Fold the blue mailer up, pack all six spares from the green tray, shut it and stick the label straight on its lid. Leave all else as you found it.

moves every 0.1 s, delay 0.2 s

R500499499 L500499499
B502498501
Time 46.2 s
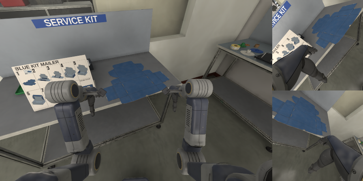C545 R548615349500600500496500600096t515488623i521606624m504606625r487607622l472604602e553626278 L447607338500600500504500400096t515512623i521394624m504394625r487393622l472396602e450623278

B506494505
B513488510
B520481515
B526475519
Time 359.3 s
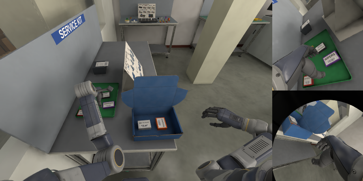C545 R598632328471587540431452554044t515518625i521576626m504577626r487577622l473579609e571628265 L442632367500600499518499402071t515496625i521410626m504410626r487409622l472408608e473618278

L498515539
L498518533
L500519524
L501517516
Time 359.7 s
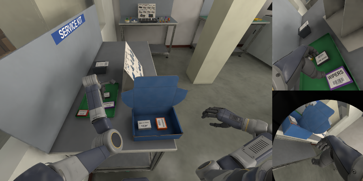C545 R598632328471587540431452554044t515518625i521576626m504577626r487577622l473579609e571628265 L441638386500600499518499402071t515496625i521410626m504410626r487409622l472408608e470610290

L501514508501499500500
L500512502
L500510499
L500507498
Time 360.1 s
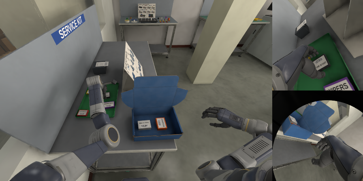C545 R598632328471587540431452554044t515518625i521576626m504577626r487577622l473579609e571628265 L441646392500600499518499402071t515496625i521410626m504410626r487409622l472408608e467607294

L500503499
hold
hold
hold
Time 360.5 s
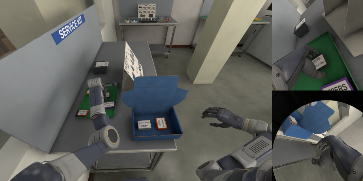C545 R598632328471587540431452554044t515518625i521576626m504577626r487577622l473579609e571628265 L442648392500600500519500402071t515496625i521410626m504410626r487409622l472408608e467608293

Lt500495500i500504500m500505500r500504500l500505501
L500501498500501500500l500505501
Li500504500m500505500r500505500l500504500
Lt499496500i500504500m500505500r500505500l500500499
Lt499496500i500504500m500505500r500505500l499498499
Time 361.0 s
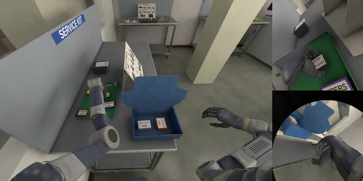C545 R598632328471587540431452554044t515518625i521576626m504577626r487577622l473579609e571628265 L442649392500600500518500402063t516492625i521414626m504414626r487413622l473415610e467608293

L499499499t500496500i500504500m500505500r500505500l499497498
Lt500496500i500505500m500505500r500505500l499497498
Lt500496500i500505500m500506500r500505500l499496498
Lt500501500i500505500m500500499r500505500l499492498
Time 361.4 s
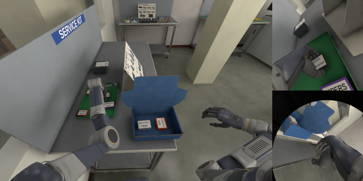C545 R598632328471587540431452554044t515518625i521576626m504577626r487577622l473579609e571628265 L442649392500600500518500402054t515488625i521418626m504420626r487419622l474418611e467608293

Lt500499500i500501500m500501500r500505500
Lt500491499i500502499m500502499r500501500
Lt501483498i500505499m500504499r500501500
L499499499t501480497i500508499m500505499r500502499
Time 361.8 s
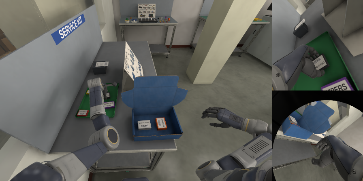C545 R598632328471587540431452554044t515518625i521576626m504577626r487577622l473579609e571628265 L442649392500600500518500402053t515490625i521422626m504422625r487423622l473411609e467608293

L499495499t500482498
L498490499t500482498i500510499m500507499
L499485498
L500481494500499499500
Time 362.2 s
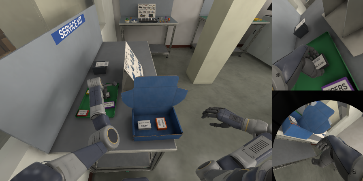C545 R598632328471587540431452554044t515518625i521576626m504577626r487577622l473579609e571628265 L442647392500600500518500402050t516486624i521421625m504422625r487423622l472410609e467608293

L501477486e509499498
L501476477e511502493
L502477469
L503479462499501500500
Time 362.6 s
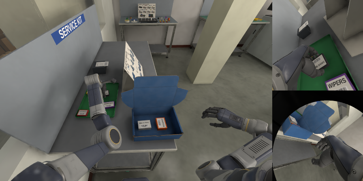C545 R598632328471587540431452554044t515518625i521576626m504577626r487577622l473579609e571628265 L442639388500600500519500402050t516487624i521422625m504422625r487423622l472410609e469607292

L506484456
L508488452499501500500
L509491448499502500500t499482497
L509492447e503518467
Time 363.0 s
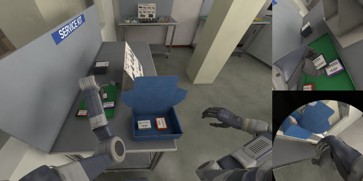C545 R598632328471587540431452554044t515518625i521576626m504577626r487577622l473579609e571628265 L444630371500600500518500402050t516487624i521422625m504422625r487423621l472410609e473613284

L511492449499502499500e502516468
L515493452499502499500e499515468
L524495458499502500500
L533496465499502500500
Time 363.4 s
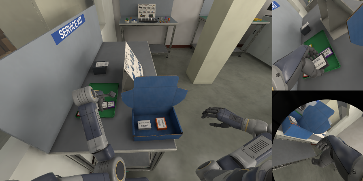C545 R597632328471587540431452554044t515518625i521576626m504577626r487577622l473579609e571628265 L449627349500600500515500401050t515487624i521422625m504422625r487423621l472410609e474622269

L540497469499502500500
L544498472499502500500
L545499478
L545498485499502499500
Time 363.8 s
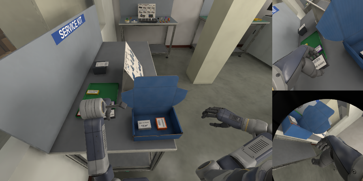C545 R597632328471587540431452554044t515518625i521576626m504577626r487577622l473579609e571628265 L465625334500600500512500401050t515487624i521422625m504422625r487423621l472410609e472627255

L547498493e515495495
L550500499500501500500e520492498
L551500501500502500500
L550500501
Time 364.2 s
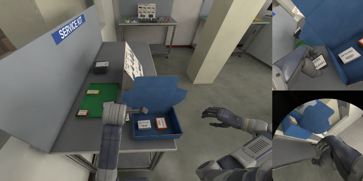C545 R597632328471587540431452554044t515518625i521576626m504577626r487577622l473579609e571628265 L485624329500600499510499401050t515487624i521422625m504422625r487423621l472410609e474627250

L551500502
L551501502500501500500
L551500503500502499500
L548500503500502499500e522484502
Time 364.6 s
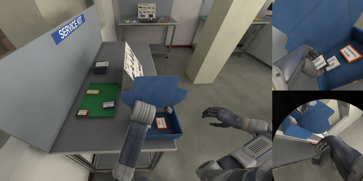C545 R597632328471587540431452554044t515518625i521576626m504577626r487577622l473579609e571628265 L508625330500600499509499400049t515487624i521422625m504422625r487423621l472410609e482623250

L543504502
L537510501501501500500
L527516501
L519521500
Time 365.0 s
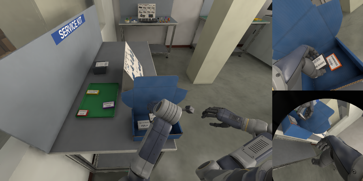C545 R597632328471587540431452554044t515518625i521576626m504577626r487577622l473579609e570628265 L529626332500600499506499400049t515487624i521422625m504422625r487423621l472410609e491616251

L512522500
L506520499
L502516499
L500512499500500499500
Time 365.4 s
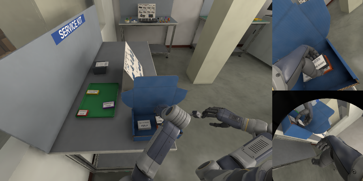C545 R597632328471587540431452554044t515518625i521576626m504577626r487577622l473579609e570628265 L537636332500600499506499400049t515487624i521422625m504422625r487423621l472410609e492616251

L499508499
L499505499
L499503499
Lt498482498r501502500
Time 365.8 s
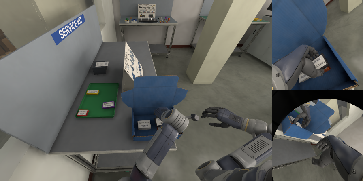C545 R597632328471587540431452554044t515518625i521576626m504577626r487577622l473579609e570628265 L538641332500600499506499400049t515487624i521422625m504422625r487423621l472410609e490617251

hold
hold
L498501499
L498503498501500501500t500486498i500506499m500505499r500502500
